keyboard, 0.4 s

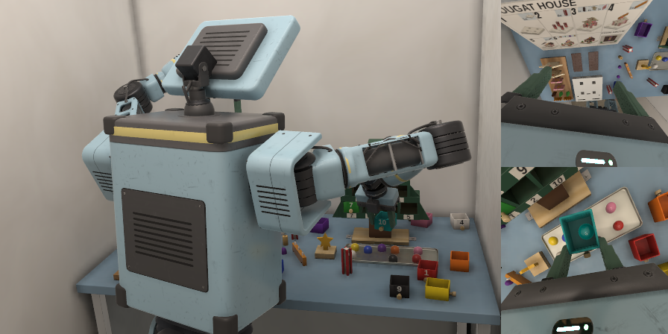R 337 636 1478, 22 92 34, 83 1 -55, 49. L -120 352 1784, 0 100 0, 83 0 -55, 110. Base. Camera 765, -2 28 96, 100 8 0

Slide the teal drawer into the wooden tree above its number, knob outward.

R> d17 r1 w23 q12 x5
